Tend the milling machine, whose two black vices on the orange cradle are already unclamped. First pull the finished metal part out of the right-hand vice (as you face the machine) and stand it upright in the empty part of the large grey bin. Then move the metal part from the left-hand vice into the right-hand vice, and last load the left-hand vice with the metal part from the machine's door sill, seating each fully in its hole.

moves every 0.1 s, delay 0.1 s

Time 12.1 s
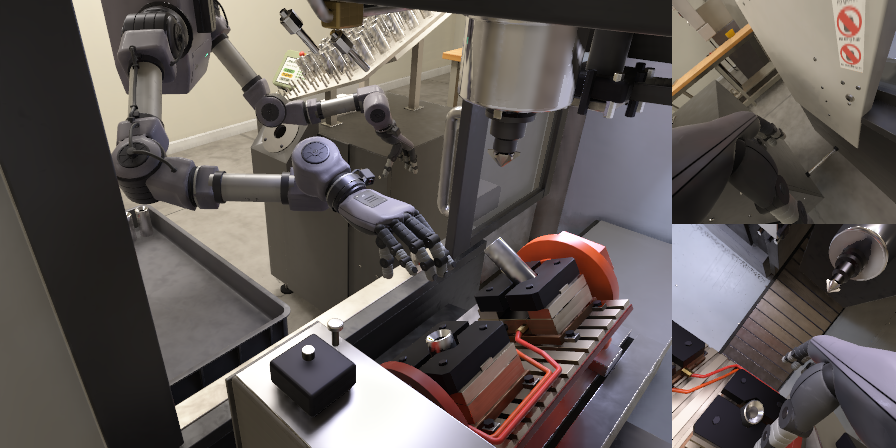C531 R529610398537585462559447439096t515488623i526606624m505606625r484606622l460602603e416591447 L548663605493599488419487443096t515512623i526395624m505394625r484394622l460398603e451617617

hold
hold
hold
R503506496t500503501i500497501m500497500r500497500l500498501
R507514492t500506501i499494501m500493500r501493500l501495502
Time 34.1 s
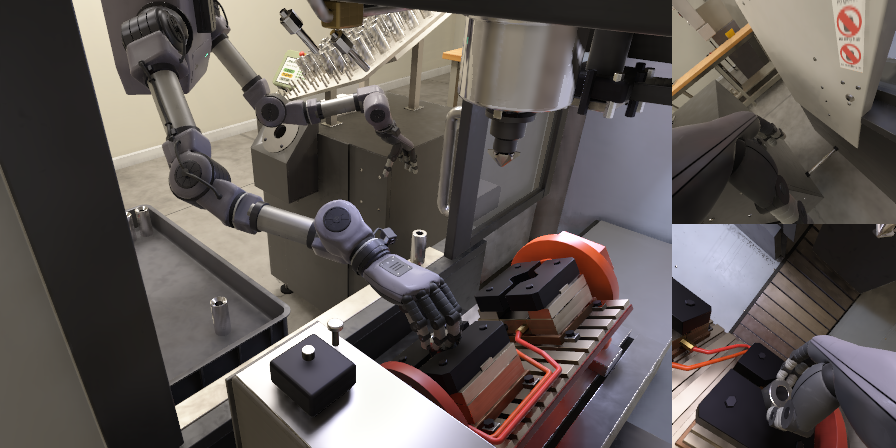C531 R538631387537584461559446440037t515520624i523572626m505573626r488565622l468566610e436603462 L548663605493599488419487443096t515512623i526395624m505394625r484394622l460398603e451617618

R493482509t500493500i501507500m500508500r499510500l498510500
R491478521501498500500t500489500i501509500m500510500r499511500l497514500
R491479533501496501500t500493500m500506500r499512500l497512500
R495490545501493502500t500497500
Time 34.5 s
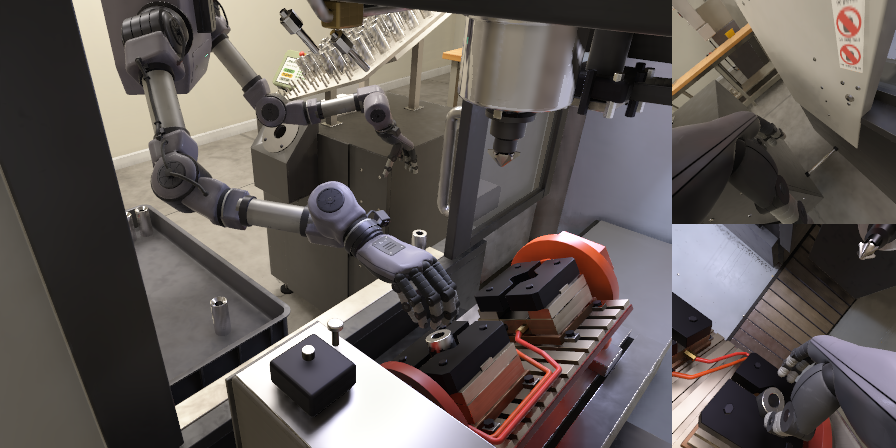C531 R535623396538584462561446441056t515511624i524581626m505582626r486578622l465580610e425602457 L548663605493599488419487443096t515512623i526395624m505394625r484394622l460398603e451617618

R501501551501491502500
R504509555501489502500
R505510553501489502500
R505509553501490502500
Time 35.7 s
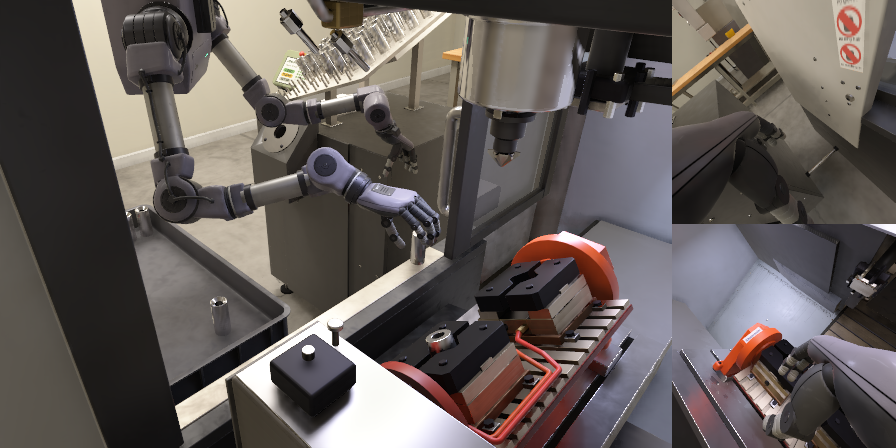C531 R540632458543588480582452469056t515511624i524582626m505583626r486582622l464583610e419622477 L548663605493599488419487443096t515512623i526395624m505394625r484394622l460398603e451617617

R505516552502489502500
R505517550501490502500
R505519551501490502500
R506520549501490501500
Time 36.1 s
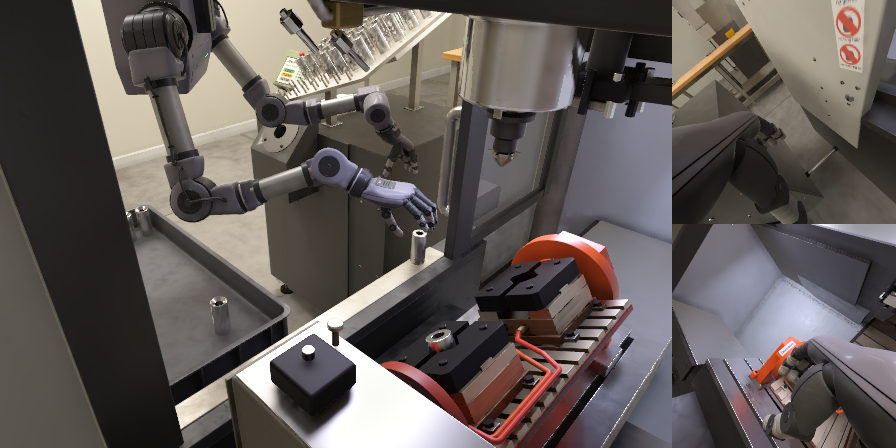C531 R542639480543589488587455481056t515511624i524582626m505583626r486582622l464583610e422629494 L548663605493599488419487443096t515512623i526395624m505394625r484394622l460398603e451617617

R506521548501489501500
R506523548501489502500
R506524549501489502500
R505525547501490502500
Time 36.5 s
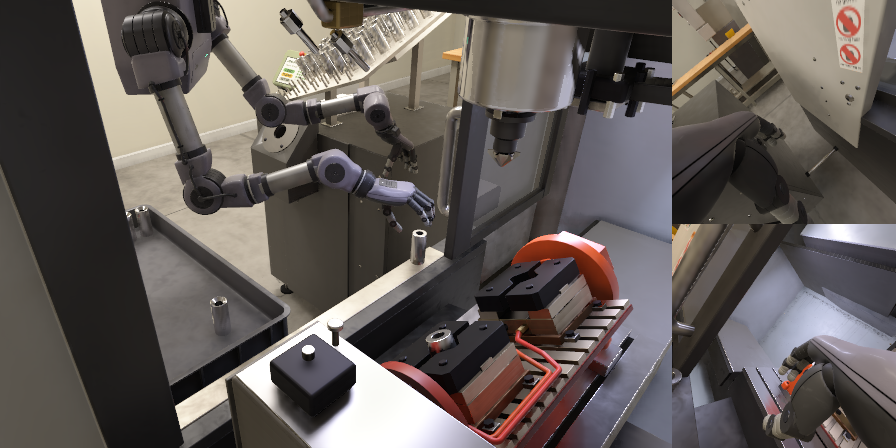C531 R544648500542590495590457494056t515511624i524582626m505583626r486582622l464583610e423632510 L548663605493599488419487443096t515512623i526395624m505394625r484394622l460398603e451617617

R505525546501490502500
R505524546501490502500
R506523545501490501500
R505521538501492501500
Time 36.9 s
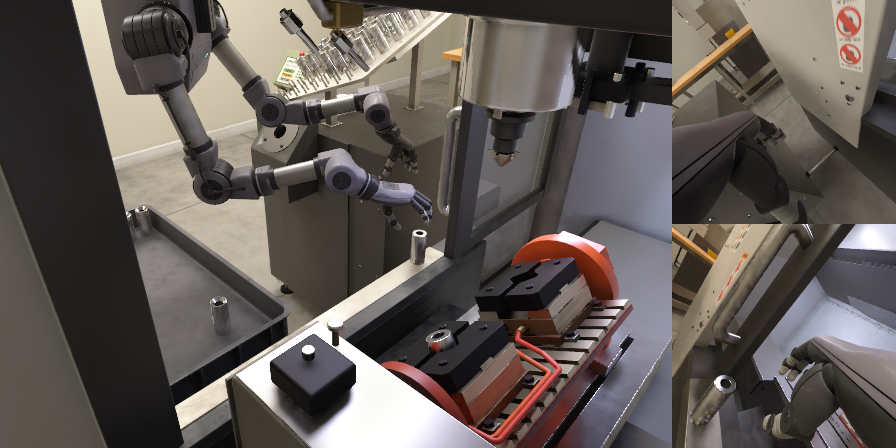C531 R546658520540592502591460507056t515511624i524582626m505583626r486582622l464583610e425633524 L548663605493599488419487443096t515512623i526395624m505394625r484394622l460398603e451617617

R504518531501493501500
R503512523501495501500
R502507515
R500504507500498500500
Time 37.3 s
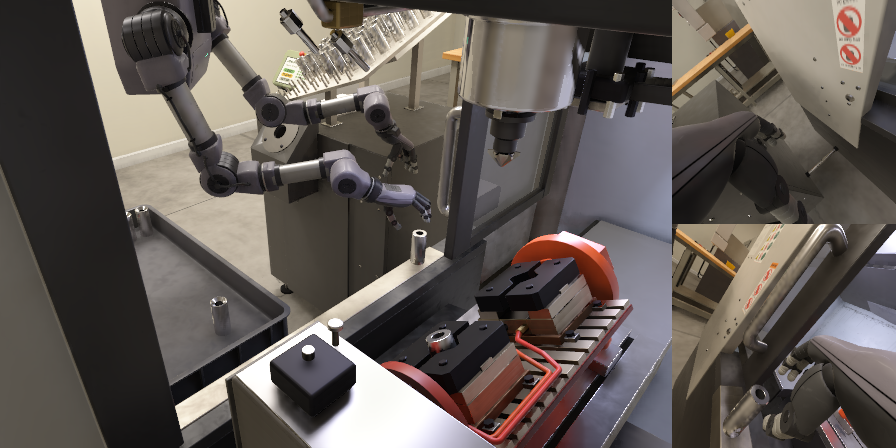C531 R548665532539592506591461514056t515511624i524582626m505583626r486582622l464583610e427631533 L548663605493599488419487443096t515512623i526395624m505394625r484394622l460398603e451617617

R499502502500499500500
R500500500
hold
R501501501t500503500i500499499m500498499r500498500
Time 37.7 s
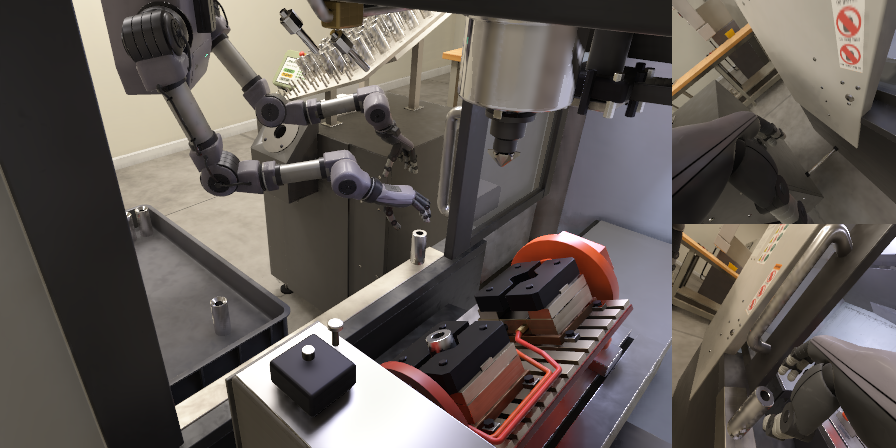C531 R548665533539592507591461515056t515511624i524582626m505583626r486582622l464583610e427631533 L548663605493599488419487443096t515512623i526395624m505394625r484394622l460398603e451617617

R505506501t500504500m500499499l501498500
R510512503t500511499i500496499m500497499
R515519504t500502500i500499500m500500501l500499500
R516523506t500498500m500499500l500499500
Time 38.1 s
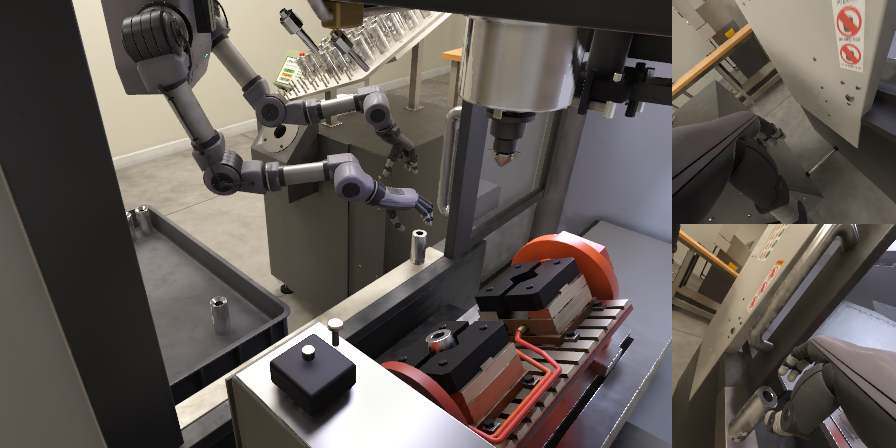C531 R550668534539592507591461515047t515518624i523580625m505581625r486581622l465581610e429631533 L548663605493599488419487443096t515512623i526395624m505394625r484394622l460398603e451617618

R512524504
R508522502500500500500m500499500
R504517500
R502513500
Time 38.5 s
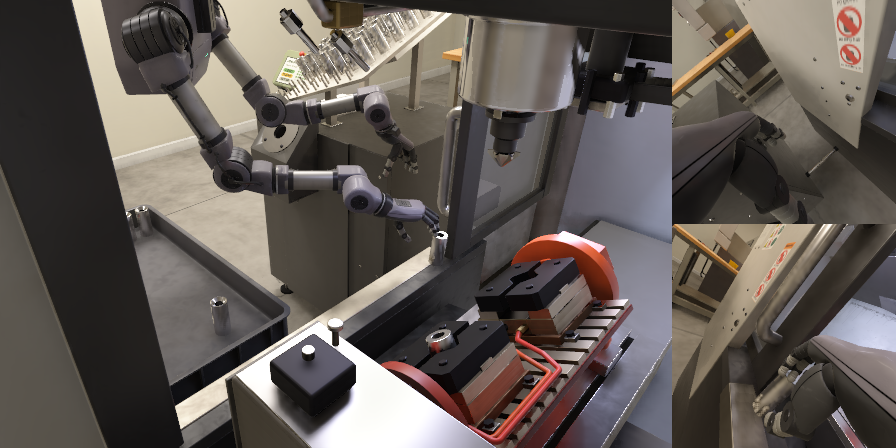C531 R555678535538592507591461515051t515514624i524580625m505580625r486581622l465580610e435629533 L548663605493599488419487443096t515512623i526395624m505394625r484394622l460398603e451617617

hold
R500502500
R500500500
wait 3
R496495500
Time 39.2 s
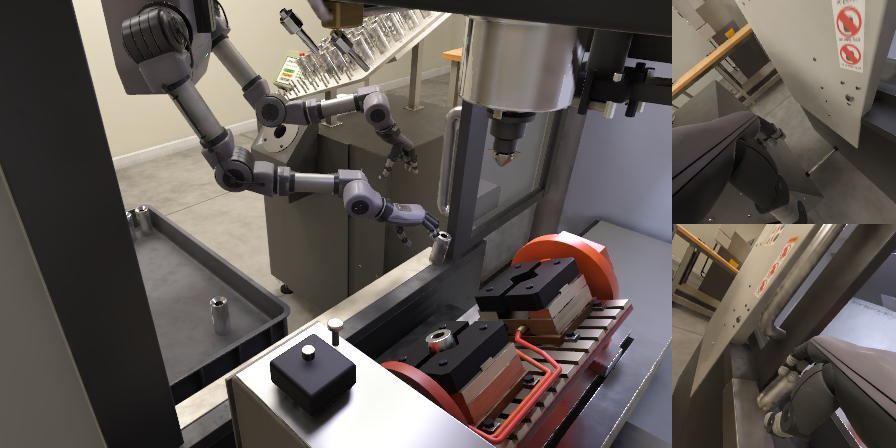C531 R555680535539592507591461515051t515514624i524580625m505580625r486580622l465580610e437628533 L548663605493599488419487443096t515512623i526395624m505394625r484394622l460398603e451617617

R493489499501501501500
R494481498503505502500
R500475497505508503500
R507476497506511503500
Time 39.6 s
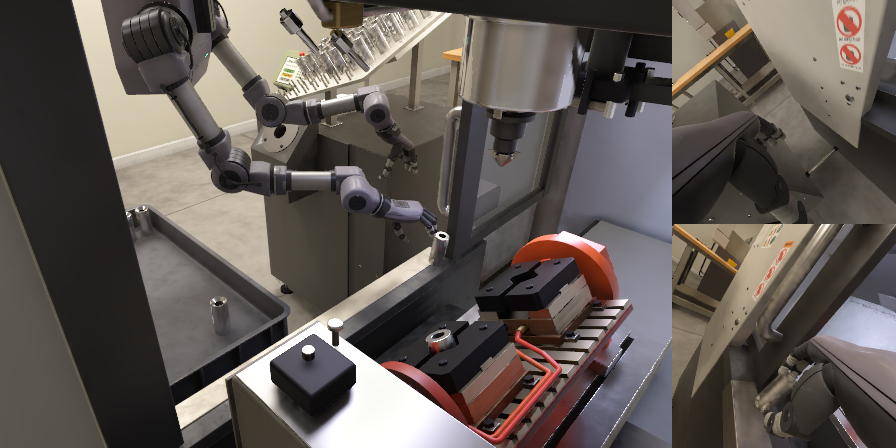C531 R553676535538592507592462512051t515514624i524580625m505580625r486580622l465580610e434629533 L548663605493599488419487443096t515512623i526395624m505394625r484394622l460398603e451617618

R511483497507513504500
R513492497508515505500
R515496496509516505500
R516498496509516504500
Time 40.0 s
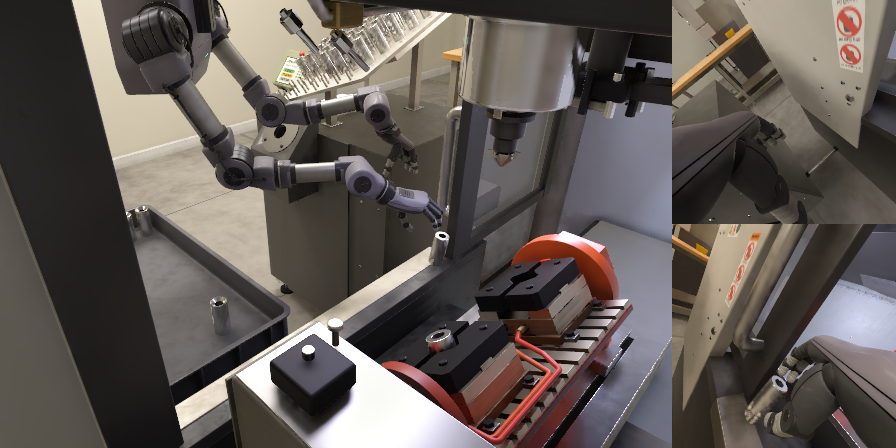C531 R558669533533594511594468488051t515514624i524580625m505580625r486580622l465580610e439627535 L548663605493599488419487443096t515512623i526395624m505394625r484394622l460398603e451617617

R516498496509516504500
R515498496509516505500
R515498496509515505500
R516499496509515505500
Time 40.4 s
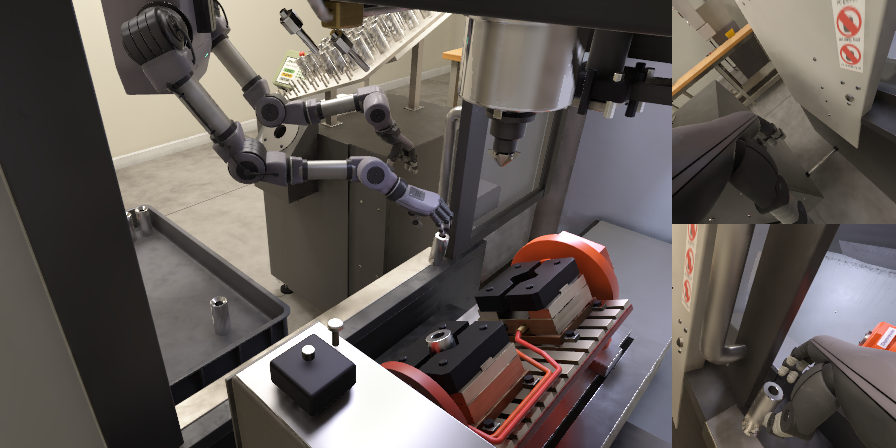C531 R563668532530594516591476467051t515514624i524580625m505580625r486580622l465580610e445623536 L548663605493599488419487443096t515512623i526395624m505394625r484394622l460398603e451617617

R515500497509515505500
R514503498508514504500
R511506500506511503500
R508507501504508502500
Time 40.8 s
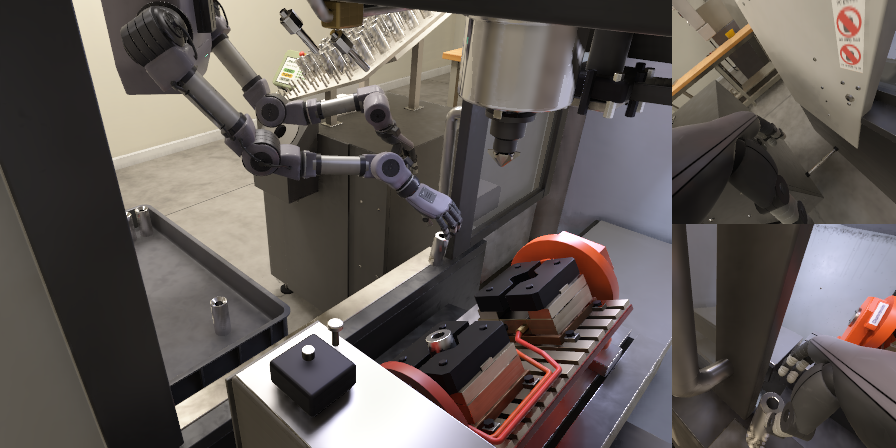C531 R569668531528594522583488446051t515514624i524580625m505580625r486580622l465580610e454618536 L548663605493599488419487443096t515512623i526395624m505394625r484394622l460398603e451617617

R506504501503505502500
R503503501
hold
hold
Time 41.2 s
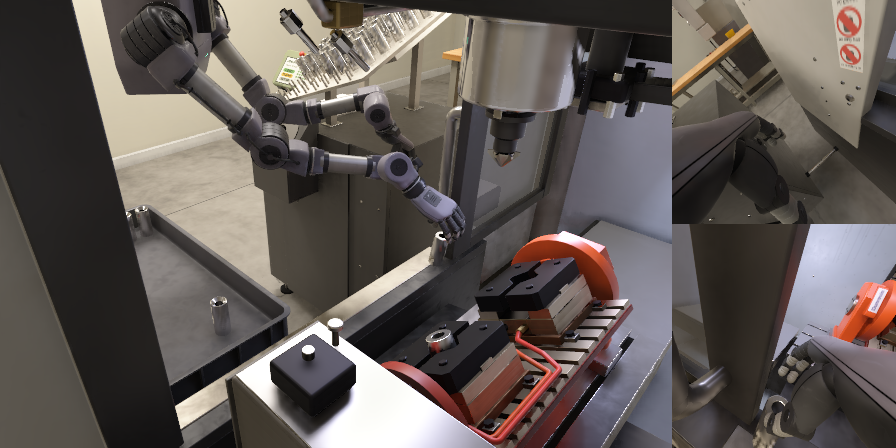C531 R572671532527593524579493439051t515514624i524580625m505580625r486580622l465580610e459614536 L548663605493599488419487443096t515512623i526395624m505394625r484394622l460398603e451617617

hold
R498502500500501498500t500498500i500502500m500502500r500502500l500502500
R496505500501501497500
R493510500501501496500
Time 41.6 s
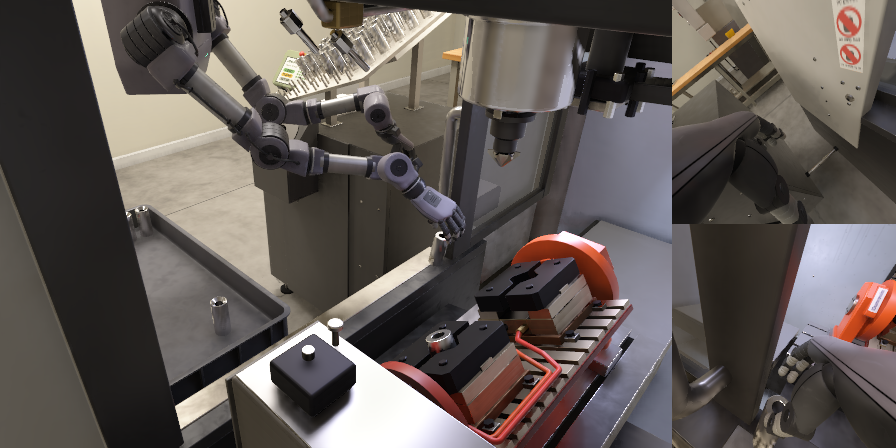C531 R572671532528593524578492438052t515513624i524580625m505580625r486581622l465581610e458615536 L548663605493599488419487443096t515512623i526395624m505394625r484394622l460398603e451617618

R494513500501500496500
R496516501
R497517501
R499514501
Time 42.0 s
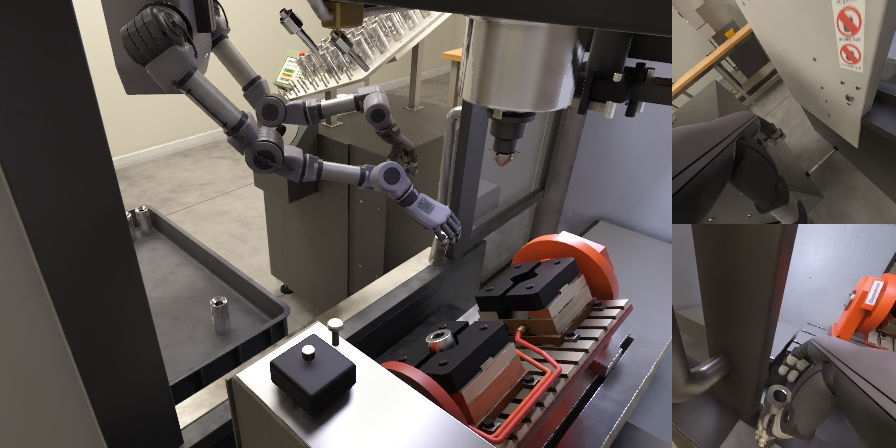C531 R569676532532591525578489438055t515512624i524582625m505582625r486582622l465582610e455617535 L548663605493599488419487443096t515512623i526395624m505394625r484394622l460398603e451617618

R499512501
hold
hold
R500500500
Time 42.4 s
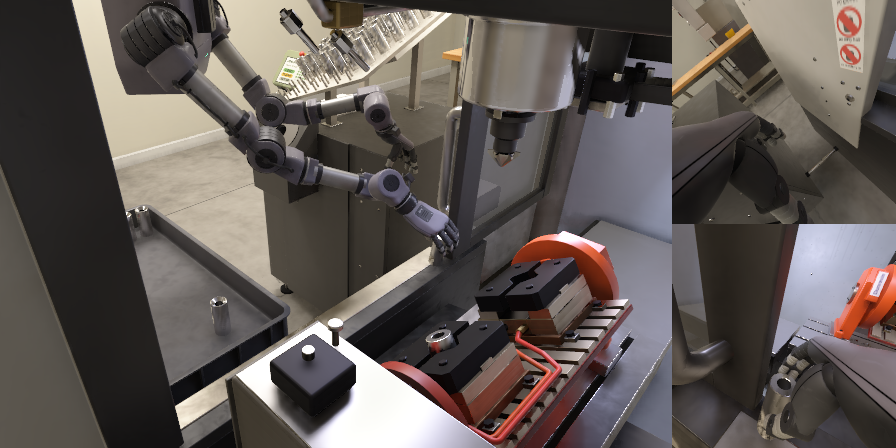C531 R569680532532591525578489438055t515512624i524582625m505582625r486582622l465582610e457616535 L548663605493599488419487443096t515512623i526395624m505394625r484394622l460398603e451617617

hold
Rt500502500i500498500m500498500r500498500
Rt500506500i500495500m500495500r500495500l501497500
Rm500495500
Ri500495500m500495500r500495500
Rt500504500i500495500m500495500r500495500l501497500
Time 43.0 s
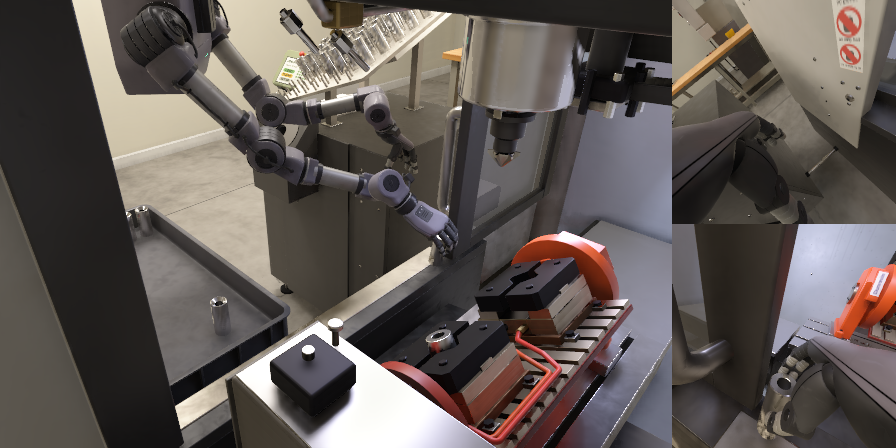C531 R569680532532591525578489438046t515516624i523578625m505578625r486578622l465580610e457616535 L548663605493599488419487443096t515512623i526395624m505394625r484394622l460398603e451617617

Rm500495500r500495500
Rt500503500i500496500m500495500r500495500
Rt500503500i500496500m500495500r500494500l501497500
Rt500499500i500501500m500495500r500494500
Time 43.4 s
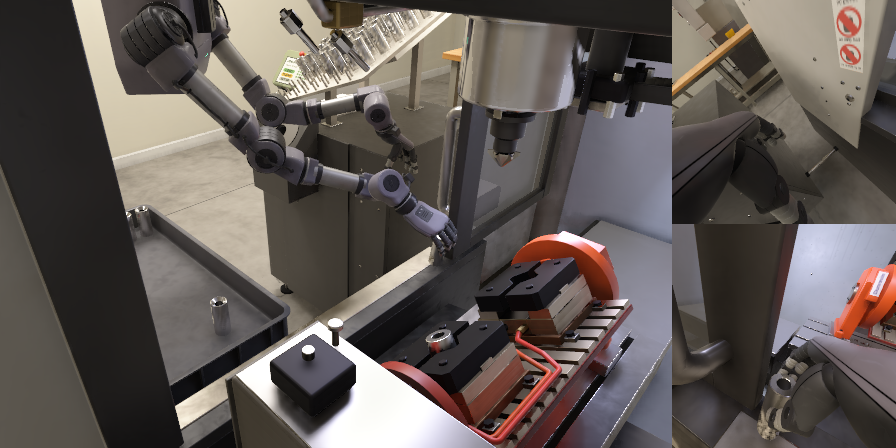C531 R569680532532591525578489438038t515519624i523573625m505572625r487572622l466577610e457616535 L548663605493599488419487443096t515512623i526395624m505394625r484394622l460398603e451617617

Rt500507499i500498500m500499499r500496500l501495500
Rt501521495i499491498m500496498l501493500
Rt503533490i499484496m500493497
Rt502524493i499487497
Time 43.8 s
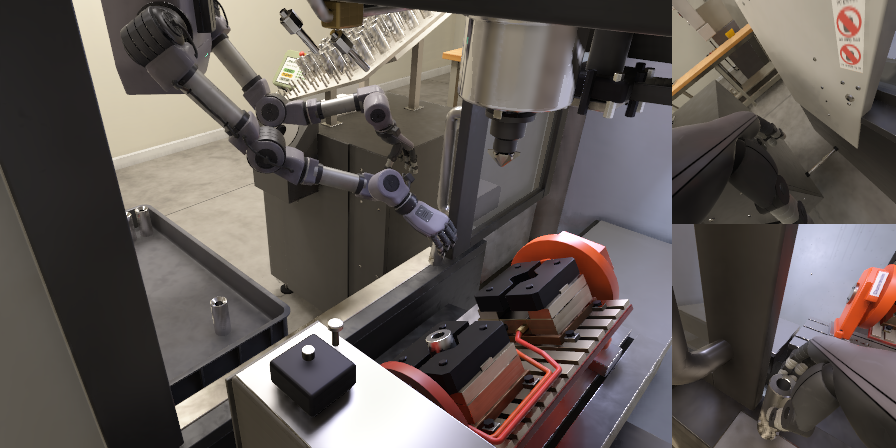C531 R569680532532591525578489438035t515521624i523573625m505571625r487567622l467572610e457616535 L548663605493599488419487443096t515512623i526395624m505394625r484394622l460398603e451617617

Rt502524493i499485496m500490497r500498500l501497499
Ri499484496m500489497
R500498500t503525493
R499491498t503526492
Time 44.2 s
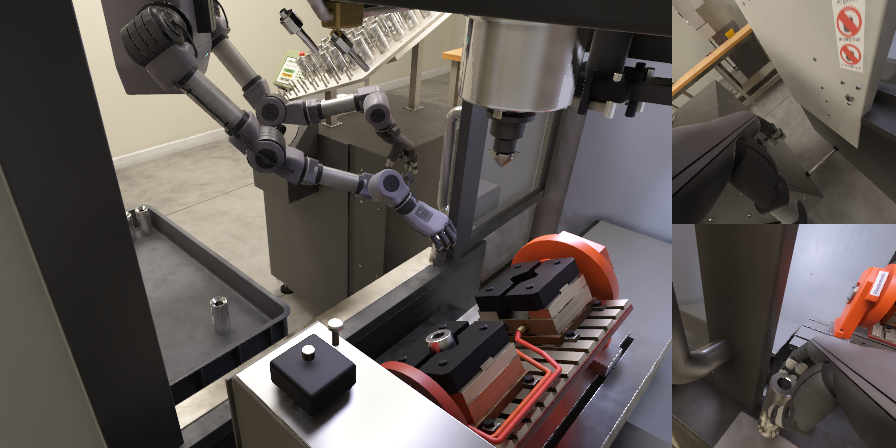C531 R569680532532591525578489438034t515523624i523572625m505571625r488565622l468566609e457616535 L548663605493599488419487443096t515512623i526395624m505394625r484394622l460398603e451617618

R497482495t504527491i499484496
R495470489499500499500t504531489i499482495m500488496
R492462484498499498500t505534488i498481495
R489458475495497496500m500487496
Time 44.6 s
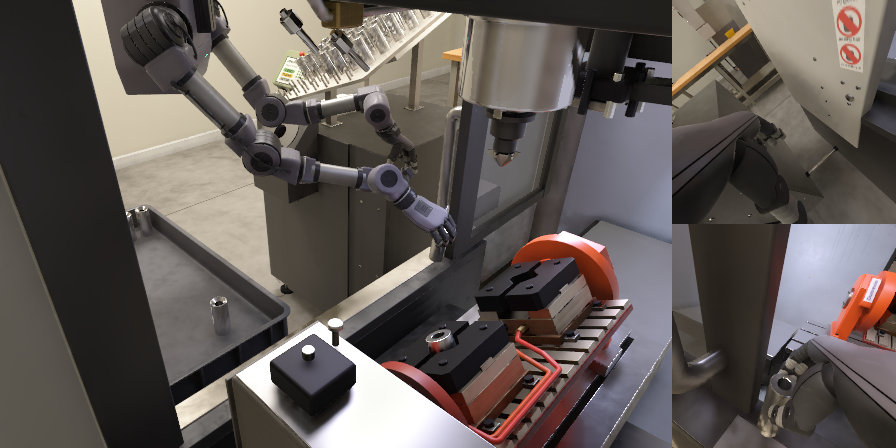C531 R567672529533591524578488438033t514523624i523572625m505571625r488565622l468566609e451621534 L548663605493599488419487443096t515512623i526395624m505394625r484394622l460398603e451617618

R487459468493496495500
R486460463491495494500
R486459462490495493500
R486460462490495492500
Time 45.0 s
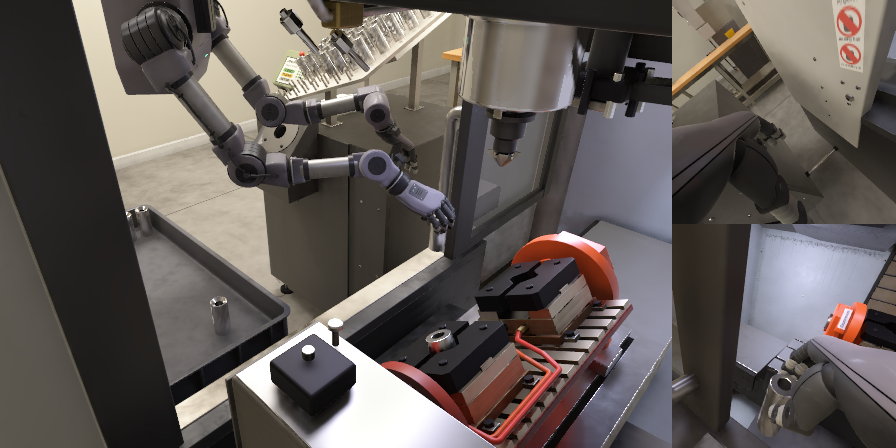C531 R563657518538591518580478443033t514523624i523572625m505571626r488565622l468566609e444625530 L548663605493599488419487443096t515512623i526395624m505394625r484394622l460398603e451617618

R487461461491495492500
R489462459491494493500
R491463458491494493500
R495465456491495493500
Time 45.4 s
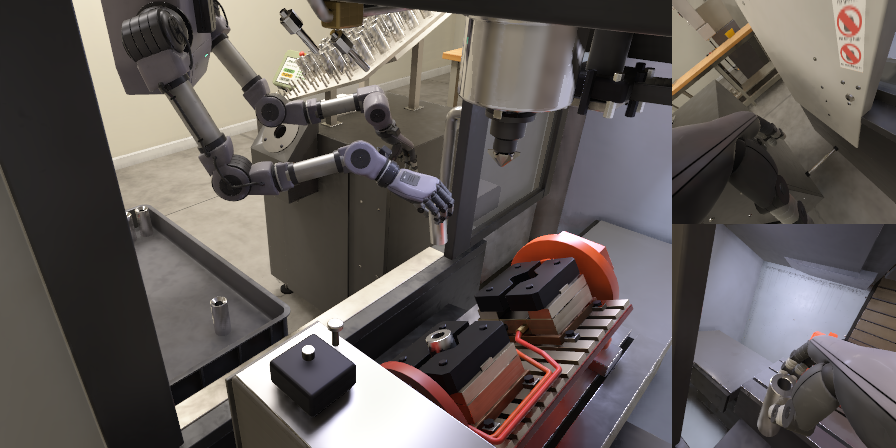C531 R558641502546588509580462454033t514523624i523572625m505571626r488565622l468566609e437629518 L548663605493599488419487443096t515512623i526395624m505394625r484394622l460398603e451617618

R499467453492496493500
R504471452493496494500
R508473450493496494500
R511476450493496494500
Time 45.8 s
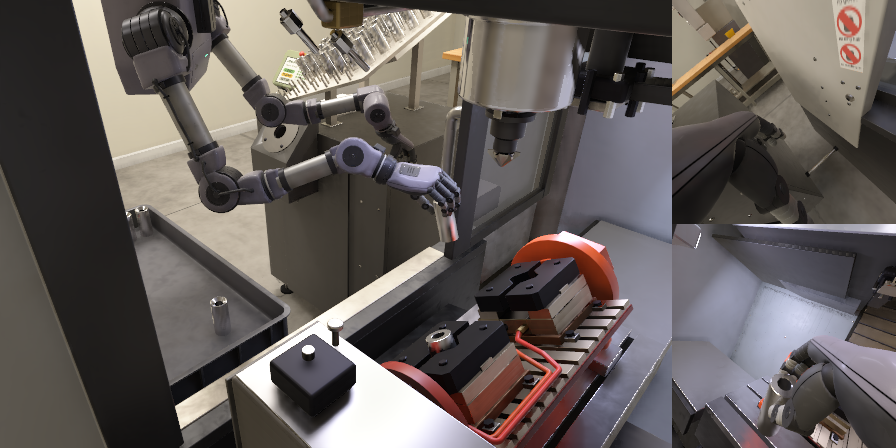C531 R557628483554584503579450464033t514523624i523572625m505571626r488565622l468566609e435626500 L548663605493599488419487443096t515512623i526395624m505394625r484394622l460398603e451617618

R513478449493496495500
R515480449493497495500
R516480449494497495500t506534488
R516480449494497495500
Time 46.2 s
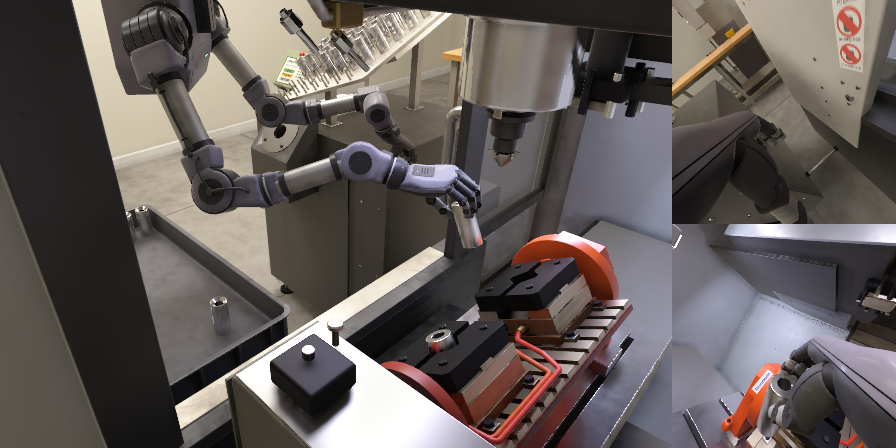C531 R564618460561579498577441475033t514523624i523572625m505571626r488565622l468566609e440616480 L548663605493599488419487443096t515512623i526395624m505394625r484394622l460398603e451617618

R515481451494497495500
R515490458495498496500
R515499467497499497500
R513506478
